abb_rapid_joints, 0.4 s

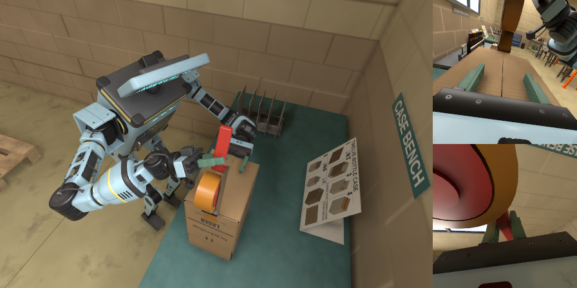R joints 120 56 -67 109 0 -27 -120, 644 -213 552, 83 40 38, -24 88 -40, 22. L joints 89 13 -39 91 88 -44 -29, 597 -79 354, 25 -97 -2, -97 -25 0, 79. Torso joints 354. Base. Camera 881 -594 1070, -39 58 -72, 81 59 4
T_ROB_R: MoveAbsJ [120.3,55.7,-66.8,109.1,0.1,-26.9,-119.6], vmax, fine, tool0;
T_ROB_R: g_MoveTo 22.2;
T_ROB_L: MoveAbsJ [88.7,12.7,-39.1,91.3,88.0,-44.5,-28.9], vmax, fine, tool0;
T_ROB_L: g_MoveTo 79.5;
Set_torso [354.5];
Set_base [0.0,0.0,0.0];

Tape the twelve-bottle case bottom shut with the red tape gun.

T_ROB_R: MoveAbsJ [124.4,51.0,-72.2,112.6,0.2,-32.4,-126.6], vmax, fine, tool0;
T_ROB_R: g_MoveTo 0.0;
T_ROB_L: MoveAbsJ [88.6,12.9,-39.6,90.9,87.7,-45.1,-29.1], vmax, fine, tool0;
T_ROB_L: g_MoveTo 80.1;
Set_base [0.0,0.2,0.0];
